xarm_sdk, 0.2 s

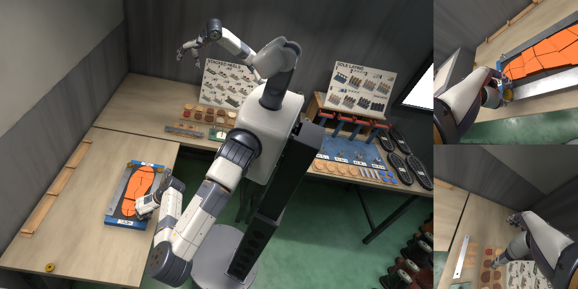R 538 -317 432, 0 0 -100, 100 0 0, 96, tips 15 -12 123, 21 106 124, 4 106 125, -13 107 122, -28 104 102. L 349 295 54, 0 0 -100, -83 -56 0, 8, tips -4 -31 124, 32 -62 125, 7 -45 70, -10 -42 62, -22 -41 56. Camera -39 786 1066, 22 -70 -68, -89 -43 16
right.set_servo_cartesian([538.1, -317.0, 431.9, -180.0, 0.0, 90.0])
right.set_gripper_position(850)
right.move_thumb(15.0, -12.0, 123.1)
right.move_index(21.1, 105.6, 124.2)
right.move_middle(4.0, 106.2, 125.3)
right.move_ring(-12.5, 106.7, 121.6)
right.move_little(-28.1, 104.4, 102.2)
left.set_servo_cartesian([349.5, 294.7, 54.0, 179.8, 0.1, -56.0])
left.set_gripper_position(66)
left.move_thumb(-4.2, -30.9, 124.1)
left.move_index(31.9, -61.8, 125.5)
left.move_middle(6.8, -45.1, 69.5)
left.move_ring(-10.0, -42.2, 61.8)
left.move_little(-21.9, -40.6, 56.3)

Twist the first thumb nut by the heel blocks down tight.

right.set_servo_cartesian([538.0, -317.0, 432.0, -180.0, 0.0, 90.0])
left.set_servo_cartesian([349.4, 294.5, 54.0, 179.8, 0.1, -56.0])
left.set_gripper_position(170)
left.move_thumb(8.7, -22.3, 124.2)
left.move_index(20.0, -69.9, 125.5)
left.move_middle(6.8, -45.2, 68.9)
left.move_ring(-10.0, -42.2, 61.3)
left.move_little(-21.5, -40.6, 55.5)
